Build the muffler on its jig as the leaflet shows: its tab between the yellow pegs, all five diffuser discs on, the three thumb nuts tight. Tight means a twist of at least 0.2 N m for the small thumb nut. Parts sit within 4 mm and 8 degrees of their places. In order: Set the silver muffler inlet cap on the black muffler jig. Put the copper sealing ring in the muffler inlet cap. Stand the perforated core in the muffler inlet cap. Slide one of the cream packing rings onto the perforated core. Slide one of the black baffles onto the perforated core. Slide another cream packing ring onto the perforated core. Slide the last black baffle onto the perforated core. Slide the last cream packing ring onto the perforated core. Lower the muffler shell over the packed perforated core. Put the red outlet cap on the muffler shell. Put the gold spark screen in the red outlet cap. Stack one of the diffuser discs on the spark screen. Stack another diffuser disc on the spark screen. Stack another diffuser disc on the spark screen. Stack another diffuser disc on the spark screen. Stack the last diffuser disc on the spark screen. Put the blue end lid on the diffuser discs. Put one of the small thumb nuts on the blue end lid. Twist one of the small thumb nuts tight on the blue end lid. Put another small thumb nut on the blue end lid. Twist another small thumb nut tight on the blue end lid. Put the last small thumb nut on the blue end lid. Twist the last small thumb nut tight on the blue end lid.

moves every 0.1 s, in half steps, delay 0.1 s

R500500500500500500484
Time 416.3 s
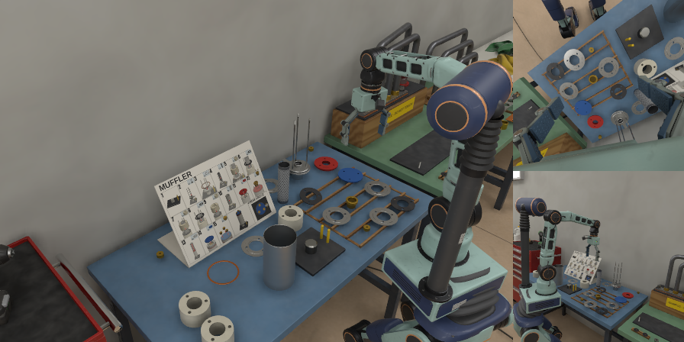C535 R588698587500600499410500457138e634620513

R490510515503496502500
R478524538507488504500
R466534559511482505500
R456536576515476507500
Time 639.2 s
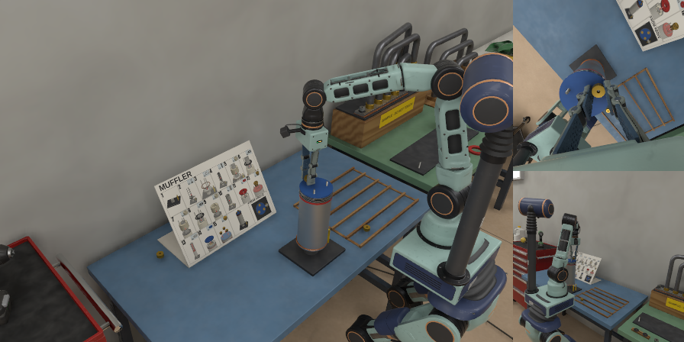C535 R539710551500600500471501596023e624624539

hold
R500498500
hold
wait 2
R503494499
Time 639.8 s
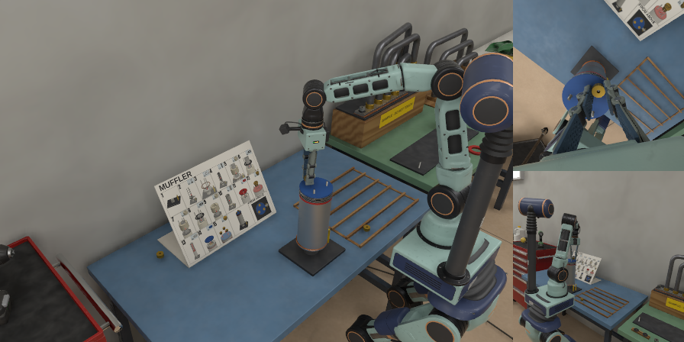C535 R539710551500600500483500599023e624624539

hold
hold
hold
R500494500500500500510
hold
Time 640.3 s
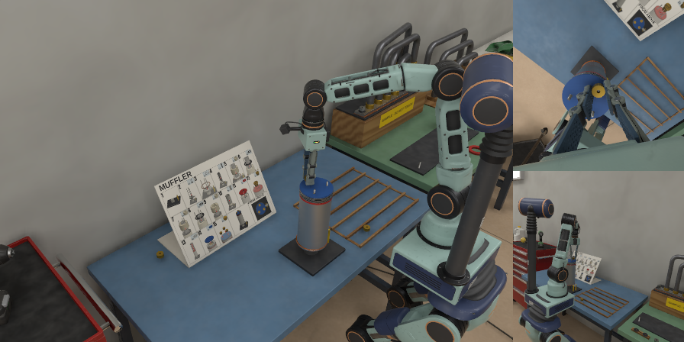C535 R539710551500600500483500599023e625624538

hold
hold
R500504500500482500500
R500502500501440498500
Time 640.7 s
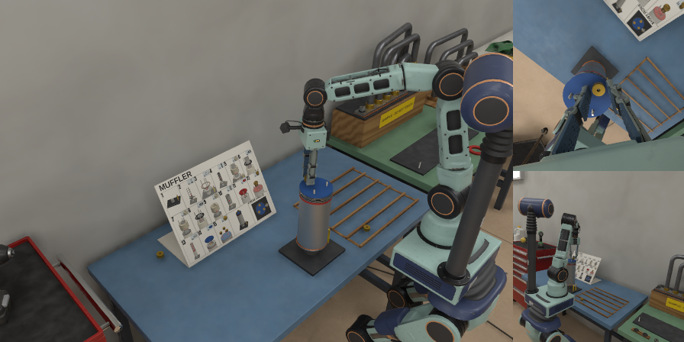C535 R539709551500600500483500599033e625624538

R500500500501406498500
R500500500500394500500
R502500501500394500500e504500512
R502500501500392500500
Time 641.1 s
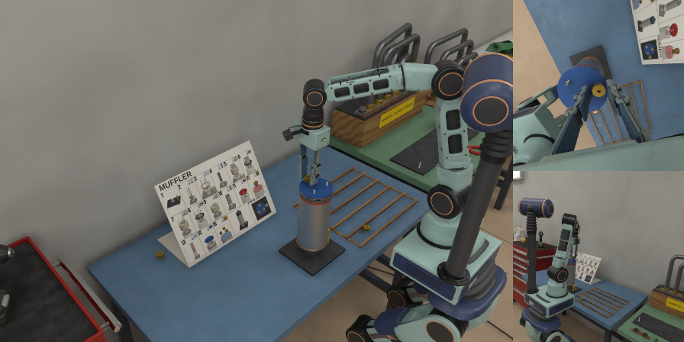C535 R539709550500600500430500571033e625624539

R499502502501390498500
R500502500501392498500
R500500500500394500500e504504517
R500500500500392500500
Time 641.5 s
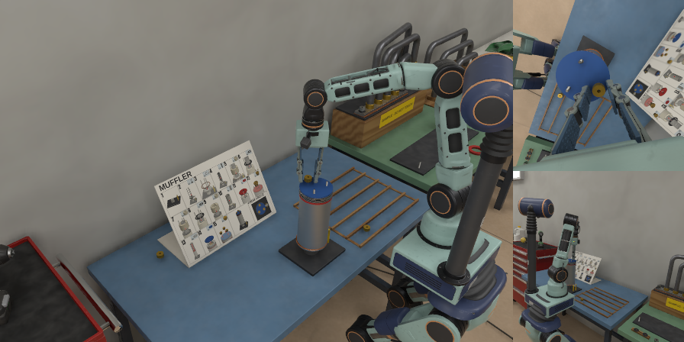C535 R539709551500600500400500497033e625624542

R500500500501390498500
R500500500501392498500
R500500500501394498500e502506527
R500500500501392498500
